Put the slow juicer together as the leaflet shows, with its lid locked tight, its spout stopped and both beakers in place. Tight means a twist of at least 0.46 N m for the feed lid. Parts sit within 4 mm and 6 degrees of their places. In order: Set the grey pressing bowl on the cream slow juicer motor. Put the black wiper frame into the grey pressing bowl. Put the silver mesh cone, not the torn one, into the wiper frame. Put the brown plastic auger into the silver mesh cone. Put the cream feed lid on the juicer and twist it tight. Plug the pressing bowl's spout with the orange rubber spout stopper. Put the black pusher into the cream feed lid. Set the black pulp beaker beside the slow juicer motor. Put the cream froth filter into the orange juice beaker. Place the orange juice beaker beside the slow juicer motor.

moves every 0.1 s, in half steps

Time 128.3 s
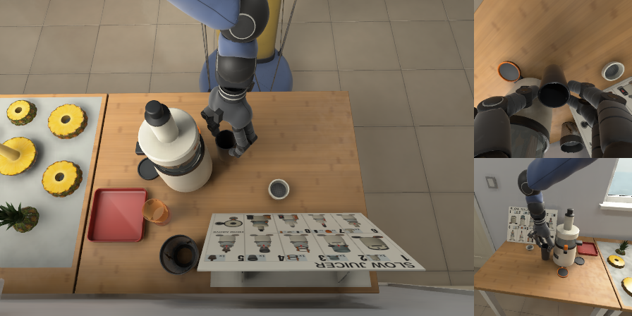C570 R489682330489598484581499441049t500464676i515535677m485536678e410540373

R455440581500442500500
R447458585500444500500e405468558
R438474587499446502500e400478559
R426486579501444502500e387496562
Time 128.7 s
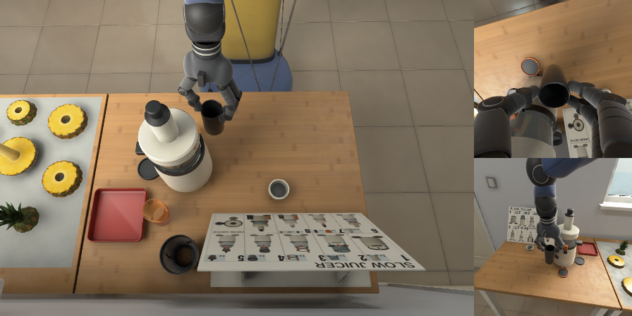C570 R478672347496598479597499478049t500464676i515535677m485536678e392531386

R413492567502442501500e368512571
R404496548502442501500e359526579
R401498528502444501500e360538583
R401502504502444501500e371548582
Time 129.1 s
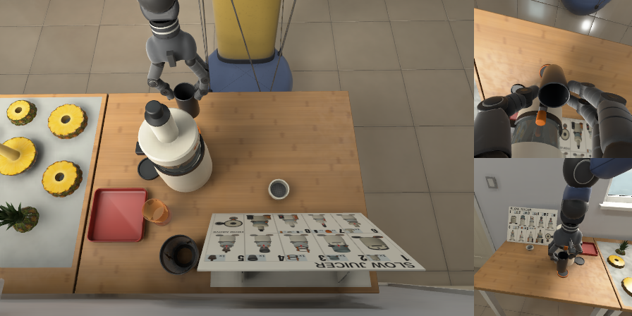C570 R459672358505598480598499519049t500464676i515535677m485536678e364535402

R407504484502442501500e387552578
R412510465499440502500e403560566
R414514451499440502500e409588551
R418514438499444502500e416612535
